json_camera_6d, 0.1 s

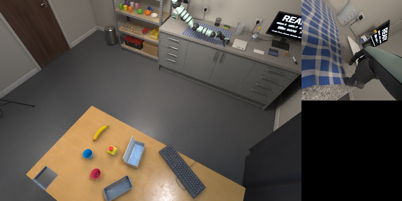R 1051 -777 2260, 33 71 62, 90 -44 3, 25, tips 15 19 124, 23 73 125, 5 44 74, -11 40 66, -27 38 59. Base. Camera 1442, 0 -59 -80
{"arm": {"position": [1.051, -0.777, 2.260], "rotation": [-0.289, -0.549, 0.784, 0.899, -0.437, 0.025], "gripper": 0.025, "thumb": [0.015, 0.019, 0.124], "index": [0.023, 0.073, 0.125], "middle": [0.005, 0.044, 0.074], "ring": [-0.011, 0.040, 0.066], "little": [-0.027, 0.038, 0.059]}, "base": [0.000, 0.000, 0.000]}

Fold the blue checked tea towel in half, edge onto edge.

{"arm": {"position": [1.050, -0.785, 2.249], "rotation": [-0.303, -0.537, 0.787, 0.891, -0.453, 0.033], "gripper": 0.024, "thumb": [0.015, 0.019, 0.125], "index": [0.023, 0.074, 0.125], "middle": [0.005, 0.044, 0.074], "ring": [-0.011, 0.040, 0.065], "little": [-0.027, 0.038, 0.059]}, "base": [0.000, 0.000, 0.000]}
